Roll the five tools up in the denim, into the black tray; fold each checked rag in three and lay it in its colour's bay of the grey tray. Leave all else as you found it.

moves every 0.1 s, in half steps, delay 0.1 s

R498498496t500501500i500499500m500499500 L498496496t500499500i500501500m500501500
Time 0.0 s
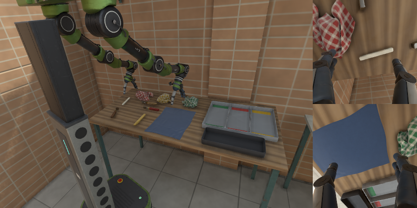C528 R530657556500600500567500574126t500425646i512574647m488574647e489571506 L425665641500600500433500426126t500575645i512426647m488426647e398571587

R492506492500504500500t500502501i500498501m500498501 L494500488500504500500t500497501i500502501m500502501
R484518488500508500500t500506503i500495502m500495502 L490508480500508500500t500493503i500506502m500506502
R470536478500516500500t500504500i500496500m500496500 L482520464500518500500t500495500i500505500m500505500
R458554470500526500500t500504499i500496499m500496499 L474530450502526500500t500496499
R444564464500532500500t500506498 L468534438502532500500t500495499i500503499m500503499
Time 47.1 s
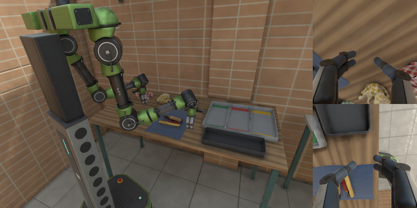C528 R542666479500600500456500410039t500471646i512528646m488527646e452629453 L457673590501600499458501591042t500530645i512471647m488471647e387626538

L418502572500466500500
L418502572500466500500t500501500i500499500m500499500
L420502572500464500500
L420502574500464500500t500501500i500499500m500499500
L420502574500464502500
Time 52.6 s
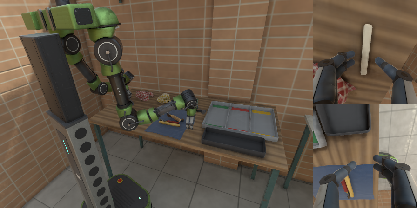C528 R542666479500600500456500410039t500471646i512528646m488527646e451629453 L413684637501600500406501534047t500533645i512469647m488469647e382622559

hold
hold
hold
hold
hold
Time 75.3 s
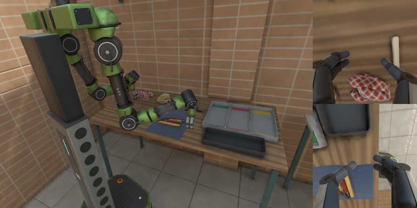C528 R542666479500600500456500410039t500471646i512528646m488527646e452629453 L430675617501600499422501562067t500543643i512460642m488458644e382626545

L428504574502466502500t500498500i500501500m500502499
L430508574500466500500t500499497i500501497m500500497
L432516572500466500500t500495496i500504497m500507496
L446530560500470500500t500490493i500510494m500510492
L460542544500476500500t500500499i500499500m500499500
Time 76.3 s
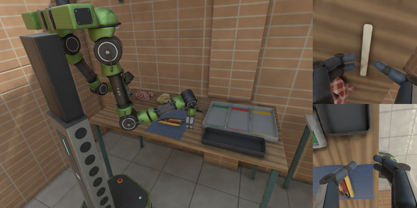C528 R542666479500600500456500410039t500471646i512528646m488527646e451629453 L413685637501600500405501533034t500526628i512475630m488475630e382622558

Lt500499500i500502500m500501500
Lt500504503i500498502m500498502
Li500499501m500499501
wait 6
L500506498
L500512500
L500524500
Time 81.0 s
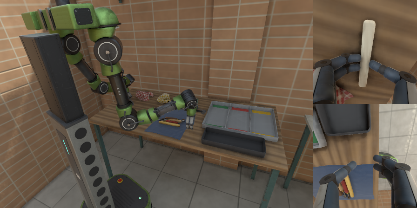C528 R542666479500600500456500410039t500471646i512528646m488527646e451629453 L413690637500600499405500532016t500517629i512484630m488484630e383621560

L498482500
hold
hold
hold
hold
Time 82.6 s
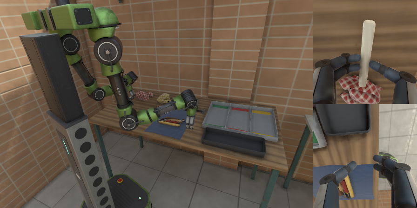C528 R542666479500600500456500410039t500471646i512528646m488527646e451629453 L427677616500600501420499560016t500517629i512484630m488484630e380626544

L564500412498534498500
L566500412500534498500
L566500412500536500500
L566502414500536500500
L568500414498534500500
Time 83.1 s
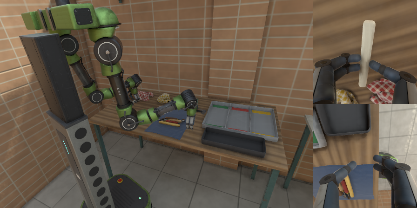C528 R542666479500600500456500410039t500471646i512528646m488527646e451629453 L440677599500600501436499577016t500517629i512484630m488484630e379627538

L568500416498534498500
L568498414498534498500
L568498414498534498500
L568498414500534500500
L568498414500534500500
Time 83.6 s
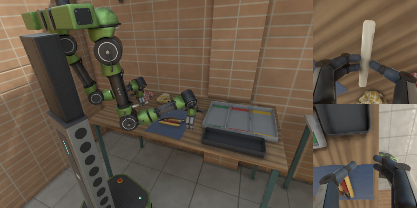C528 R542666479500600500456500410039t500471646i512528646m488527646e452629453 L454678582500600500457500590016t500517629i512484630m488484630e382627534

L566500414500534500500
L566498414498534498500
L566498414498534498500
L566498414498536498500
L566500414500536500500
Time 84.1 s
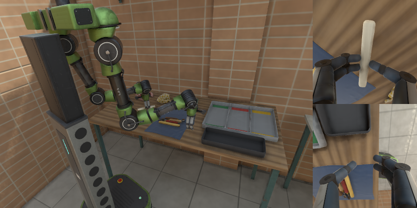C528 R542666479500600500456500410039t500471646i512528646m488527646e452629453 L468678565500600500479500598016t500517629i512484630m488484630e387626531

L566500414500536500500
L566500414500534500500
L566500414498534498500
L566500414498534498500
L566502416498534498500
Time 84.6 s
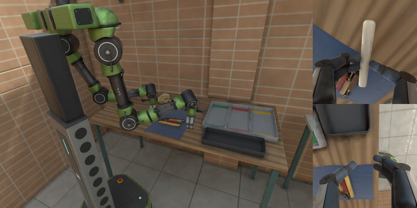C528 R543666479500600500456500410039t500471646i512528646m488527646e452629453 L482678548500600501503499600016t500517629i512484630m488484630e395624527

L566500416500534500500
L566500416500534500500
L566500416500534500500
L564506416498534498500
L562512420498534498500
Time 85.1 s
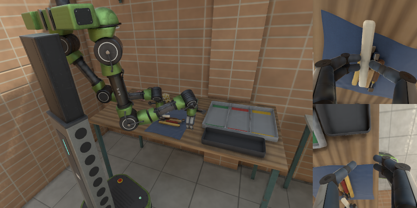C528 R542666479500600500456500410039t500471646i512528646m488527646e451629453 L496679531499600501526500596016t500517629i512484630m488484630e406619522

L548528436498528498500
L534542454500520498500
L518546474500512498500
L508542486500508498500
hold
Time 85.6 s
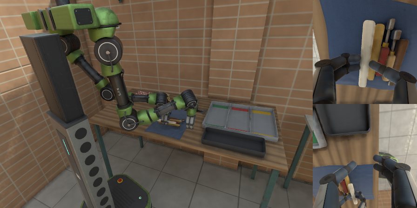C528 R543666479500600500456500410039t500471646i512528646m488527646e451629453 L506686519500600500544500590016t500517629i512484630m488484630e415613517

L500512498
L498502500
hold
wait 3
L498498502
hold
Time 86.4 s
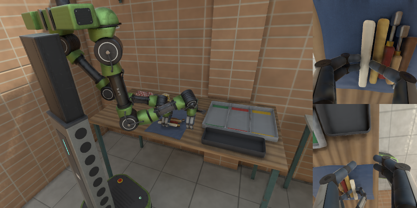C528 R542666479500600500456500410039t500471646i512528646m488527646e451629453 L507688518500600500545500589016t500517629i512484630m488484630e415613517

hold
hold
Lt500497499
Lt500499500i500501500m500501500
Lt500501500i500499500m500499500
Lt500502500i500498500m500498500
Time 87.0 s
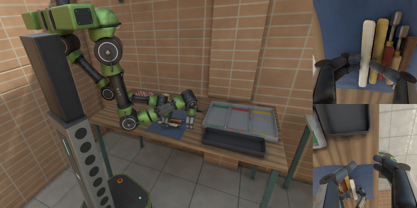C528 R543666479500600500456500410039t500471646i512528646m488527646e451629453 L507688519500600500545500589016t500517629i512484630m488484630e415613517

Lt500503500i500496500m500496500
Lt500504500i500495500m500495500
Lt500507500i500493500m500493500
hold
hold
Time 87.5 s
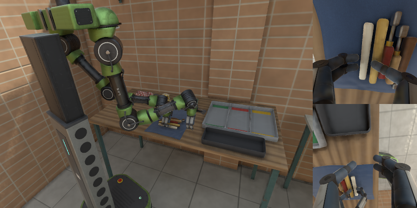C528 R542666479500600500456500410039t500471646i512528646m488527646e451629453 L507688519500600500545500589027t500522630i512479631m488478631e415613517

hold
hold
hold
R486504504 L494484500
R474510510t500501500 L490468500
R458520516t500504499i500498500m500497500 L474452496
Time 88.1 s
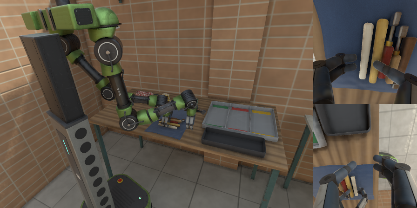C528 R541666480500600500456500410039t500472646i512528646m488527646e450630453 L507686519500600500545500589034t500526630i512475631m488475631e415613517

R446528522t500502500i500497500 L454446492500500502500
R438532524500500498500t500504499 L432454490
R434536526t500501500i500498500m500498500 L418468488
R432536526t500503500m500498500 L408480488
R434536526t500506499i500496499m500495499 L406486488
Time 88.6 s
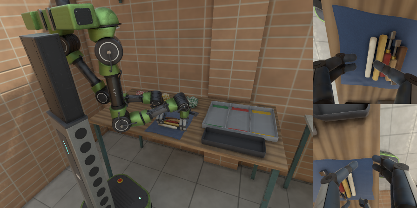C528 R531672484500600499456500410032t500475645i512525646m488524646e441630452 L496679517500600500545500589034t500526630i512475631m488475631e405619518

R438532524t500501500i500499500m500499500 L414490490
R446530522t500504499i500496499m500496499 L424492492
R456524516t500498501i500500501m500501501 L440494494
R466518512 L454494494
L470496496
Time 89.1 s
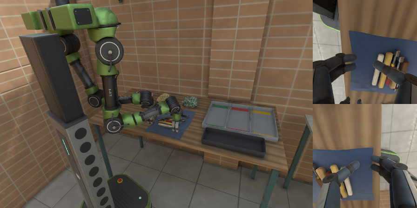C528 R521678488500600499456500410026t500478645i512522646m488521646e431629449 L481677515500600500545500589034t500526630i512475631m488475631e390625520

R488504504 L484498498
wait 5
R496498500
hold
hold
Lt500502502i500498502m500498502
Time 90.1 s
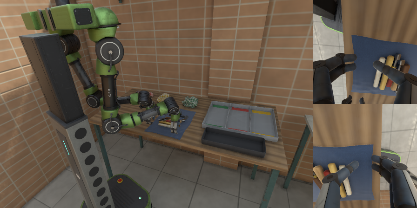C528 R519679489500600500456500410029t500477646i512523647m488522647e429628448 L479677515499600500545500589034t500526630i512475631m488475631e387626520

Lt500513511i500488510m500488510
Lt500531517i500470517m500470517
Lt500541514i500462514m500462514
Lt500535506i500467507m500467507
hold
Lt500509499i500489499m500489499
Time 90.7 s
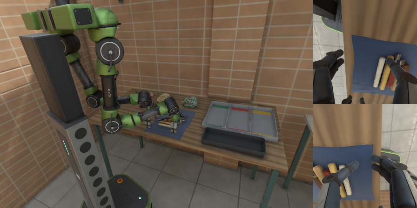C528 R519679489500600500456500410029t500477646i512523647m488522647e429628448 L479677515499600500545500589119t500570647i512434648m488434648e387626520

Lt500503499
hold
L496500500t500498500i500500499m500500499
R496500500 L496502498t500493503i500506502m500506502
R496502500 L494506496t500497500i500503500m500503500
R494504500 L492508494t500490499i500510499m500510499
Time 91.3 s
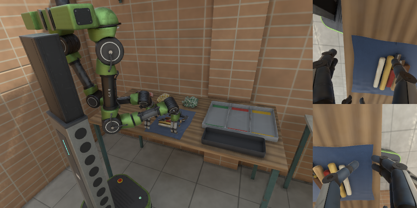C528 R519679489500600500456500410029t500477646i512523647m488522647e429628448 L479677515499600500545500589126t500573646i512428647m488428647e387626520

R494506502 L492512492i500509499m500509499
R494506502 L490512492498498498500t500491499i500510499m500510499
R494508500 L490512492t500490500i500511500m500511500
R496508500 L490512492t500488500i500511500m500511500
R494506500502500500500 L490512492t500489500i500512500m500512500
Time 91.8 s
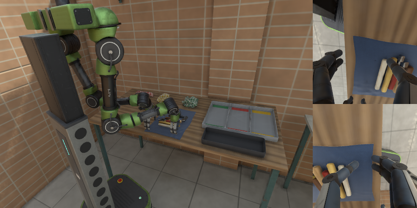C528 R518681489500600500456500410029t500477646i512523647m488522647e428628447 L477679513500600500544500590101t500560646i512442647m488442647e386626520

R496506500 L490514492t500489500i500511500m500511500
R494506500 L490512492t500489500i500512500m500512500
L492512494t500489500i500512500m500512500
R496504500 L492508494t500489500i500512500m500512500
R496502500 L494506496t500488500i500512500m500512500
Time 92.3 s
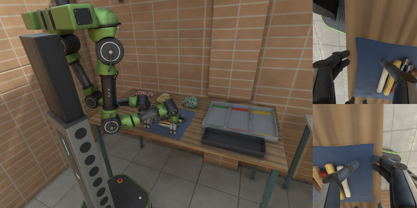C528 R518683489500600500456500410029t500477646i512523647m488522647e428628447 L476682512500600499544501590066t500543646i512459647m488459647e385627520

R496502500 L494504498t500488500i500512500m500512500
Lt500488500i500511500m500512500
Lt500493498i500505499m500505499
Lt500497500i500503500m500503500
Lt500494499i500504499m500504499
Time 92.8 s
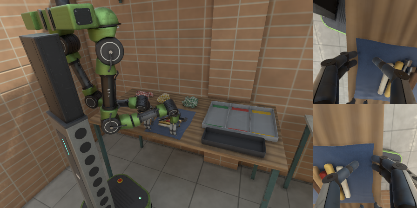C528 R518683490500600500456500410029t500477646i512523647m488522647e428628447 L475683512500600499544501590034t500526646i512475647m488475647e385627520

Lt500487496i500510497m500510497
Lt500498500i500502500m500502500
R498504500 L498504500t500503501i500499501m500499501
R498510500 L500508502
R498518500 L500516504
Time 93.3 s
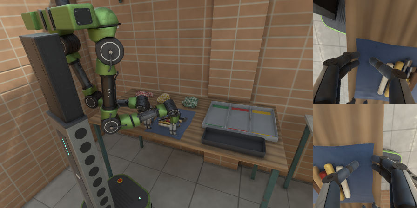C528 R518683490500600500456500410029t500477646i512523647m488522647e428628447 L475683512500600499544501590024t500520644i512480646m488480646e385627520

R498522502 L500522504500502500500
R498524502 L498524504
R496522502498500500500 L498524502
R496518500 L498518502
R498512500 L498514502
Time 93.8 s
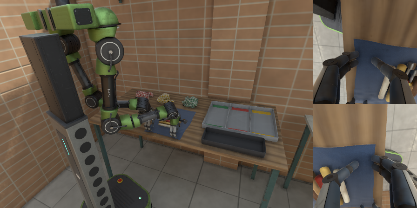C528 R518688490500600500456500410029t500477646i512523647m488522647e428628447 L476688512500600499545501589029t500524645i512478647m488478647e385627520

hold
hold
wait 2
R498500502t500502499i500498499m500498499 Lt500498500i500502500m500502500
R500500504t500506499i500495499m500495499 L498500502t500494499i500505499m500505499
Rt500502500i500498500m500498500 L500500504t500499500i500501500m500501500
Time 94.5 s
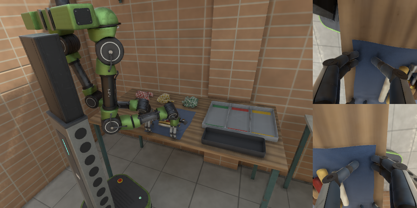C528 R518689490500600499456499410028t500477645i512523647m488522647e428628447 L476689513500600499545501589028t500523645i512478647m488478647e385627520

R500498506t500506498i500495499m500495499 L502500506t500493498i500506499m500506499
R500498506t500511496i500491497m500491497 L502498506t500498500i500502500m500502500
R502498506t500514495i500489497m500489497 L500498506t500495499i500504499m500504499
R502498506m500491497 L500498506t500487495i500510496m500510496
Rt500495504i500503503m500502503 L500498506t500499501i500502501m500502501
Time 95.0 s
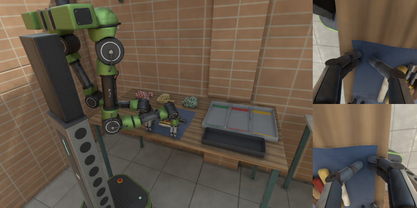C528 R518690491500600499456499410003t500491641i512512644m488511644e429629447 L477689514500600499545501589016t500516644i512484646m488484646e385627520

R500500504t500494505i500502503m500502503 L500498506t500500502i500502502m500502502
R500500504t500495503i500503502m500503502 L500498504t500502503i500500502m500500502
R500498506t500500502i500499501m500499501 L500500504t500498502i500503501m500503501
R500498506t500502500i500498500m500498500 L500500506t500497499i500503499m500503499
R500498506t500507497i500494498m500494498 L500500506t500489495i500509496m500509496
